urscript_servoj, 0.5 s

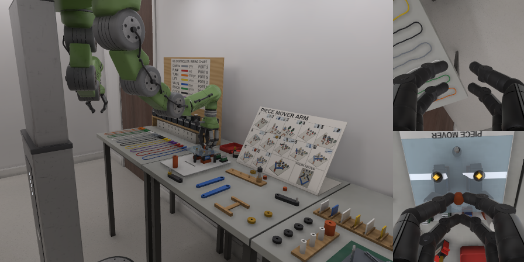R joints -17 28 16 55 135 127 62, 573 -40 76, -5 -1 -100, 0 100 -1, 8, tips 18 -11 145, 18 13 145, -18 7 146, -18 -3 146. L joints 66 -22 76 63 108 161 17, 236 550 195, 0 0 -100, -91 43 0, 30, tips 18 23 147, 18 -23 147, -18 -23 146, -18 23 147. Torso joints 756. Base. Camera -246 -998 480, 59 76 -25, 79 -61 2
servoj([-0.3033, 0.4870, 0.2787, 0.9582, 2.3647, 2.2190, 1.0894]) # right
rq_move(239) # right
set_thumb([0.018, -0.011, 0.145]) # right
set_index([0.018, 0.013, 0.145]) # right
set_middle([-0.018, 0.007, 0.146]) # right
set_ring([-0.018, -0.003, 0.146]) # right
servoj([1.1585, -0.3799, 1.3338, 1.0981, 1.8926, 2.8128, 0.2943]) # left
rq_move(195) # left
set_thumb([0.018, 0.023, 0.147]) # left
set_index([0.018, -0.023, 0.147]) # left
set_middle([-0.018, -0.023, 0.146]) # left
set_ring([-0.018, 0.023, 0.147]) # left
set_torso([0.756])
set_base([0.000, 0.000, 0.0000])

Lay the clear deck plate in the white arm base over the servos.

servoj([-0.3025, 0.4998, 0.2438, 0.9434, 2.4011, 2.1605, 1.1249]) # right
rq_move(255) # right
set_thumb([0.018, 0.011, 0.133]) # right
set_index([0.018, -0.020, 0.126]) # right
set_middle([-0.018, -0.026, 0.124]) # right
set_ring([-0.018, 0.031, 0.122]) # right
servoj([1.1577, -0.3789, 1.3331, 1.0976, 1.8923, 2.8127, 0.2950]) # left
set_thumb([0.018, 0.023, 0.146]) # left
set_base([0.000, 0.000, 0.0001])
